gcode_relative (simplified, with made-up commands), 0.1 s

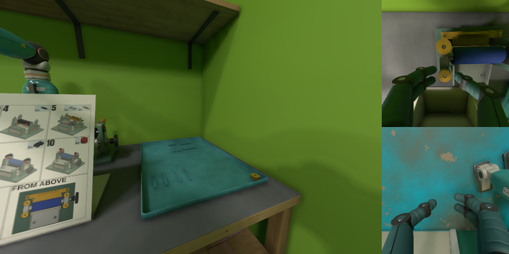R -83 -336 347, 0 0 -100, 34 94 0, 33, tips 0 -26 146, 12 24 147, -12 24 147. L 114 775 973, 0 0 -100, 90 -43 0, 35, tips 0 26 146, 12 -25 147, -12 -27 147. Base. Head 46 11. Camera 170 67 1045, 68 70 -19, 72 -70 0

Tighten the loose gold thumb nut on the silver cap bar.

T1 G91 G1 X0.0 Y0.0 Z0.0 A0.0 B0.0 C0.0 S33.2
T2 G91 G1 X0.2 Y0.8 Z-0.5 A0.0 B0.0 C11.8 S34.0
